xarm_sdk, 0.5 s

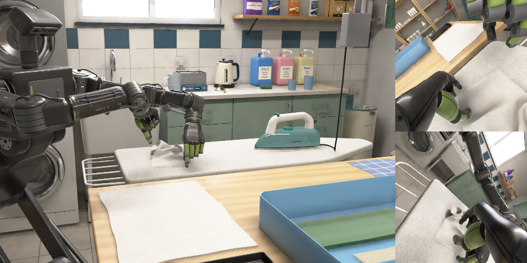R 493 81 107, 17 29 -94, -53 83 16, 17, tips 15 24 125, 15 69 125, 7 44 74, -10 40 66, -21 39 59. L 596 162 14, -10 -4 -99, -53 84 2, 34, tips 15 -13 124, 15 -80 125, 7 -44 75, -10 -40 66, -21 -39 60. Camera 1248 -1046 462, -44 87 -24, 89 45 1
right.set_servo_cartesian([493.2, 80.6, 107.2, 170.5, 17.1, -150.2])
right.set_gripper_position(149)
right.move_thumb(14.8, 24.3, 124.7)
right.move_index(15.3, 68.8, 125.5)
right.move_middle(6.5, 43.6, 73.9)
right.move_ring(-9.6, 39.9, 65.7)
right.move_little(-21.2, 39.3, 59.4)
left.set_servo_cartesian([596.3, 162.3, 14.1, 179.0, -6.0, -147.6])
left.set_gripper_position(298)
left.move_thumb(15.3, -13.3, 124.2)
left.move_index(14.8, -80.3, 125.3)
left.move_middle(6.5, -43.6, 74.6)
left.move_ring(-9.8, -40.5, 65.9)
left.move_little(-21.3, -39.3, 59.8)

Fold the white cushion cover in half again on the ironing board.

right.set_servo_cartesian([493.3, 80.6, 107.2, 170.5, 17.1, -150.1])
right.set_gripper_position(146)
right.move_thumb(14.9, 25.2, 123.9)
right.move_index(15.2, 68.9, 125.4)
right.move_middle(6.5, 43.6, 74.0)
right.move_ring(-9.6, 39.9, 65.8)
right.move_little(-20.6, 39.6, 59.4)
left.set_servo_cartesian([594.6, 164.9, 12.8, 178.8, -6.0, -147.5])
left.set_gripper_position(317)
left.move_thumb(14.9, -13.7, 124.0)
left.move_index(14.9, -77.7, 125.2)
left.move_middle(6.5, -43.6, 74.7)
left.move_ring(-9.8, -40.5, 66.0)
left.move_little(-21.1, -39.3, 59.9)
